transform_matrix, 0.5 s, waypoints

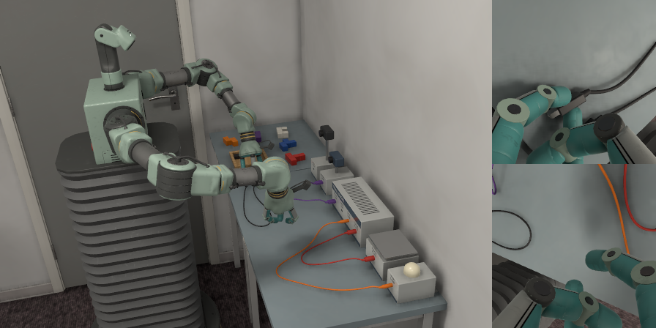R 479 -390 139, 16 44 -88, -32 -83 -47, 30, tips 0 28 102, 18 10 147, -18 10 147. L 485 77 24, 2 -47 -88, 3 -88 47, 17, tips 0 -27 100, 14 -4 148, -6 -5 146. Base. Camera 172 -1721 1033, 14 88 -46, 98 -19 -7
right matrix: 0.936 -0.315 0.157 0.479 -0.352 -0.827 0.439 -0.390 -0.008 -0.466 -0.885 0.139; gripper: 0.030; thumb: 0.000 0.028 0.102; index: 0.018 0.010 0.147; middle: -0.018 0.010 0.147
left matrix: 0.999 0.032 0.018 0.485 0.036 -0.881 -0.472 0.077 0.001 0.472 -0.882 0.024; gripper: 0.017; thumb: 0.000 -0.027 0.100; index: 0.014 -0.004 0.148; middle: -0.006 -0.005 0.146
base: 0.000 0.000 0.000

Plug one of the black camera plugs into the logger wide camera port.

right matrix: 0.704 -0.709 -0.032 0.485 -0.511 -0.538 0.671 -0.264 -0.493 -0.456 -0.741 0.136; index: 0.018 0.010 0.146
left matrix: 0.936 -0.337 0.104 0.488 -0.240 -0.825 -0.511 0.026 0.258 0.453 -0.853 0.089; gripper: 0.002; index: 0.004 -0.002 0.144; middle: 0.005 -0.004 0.140
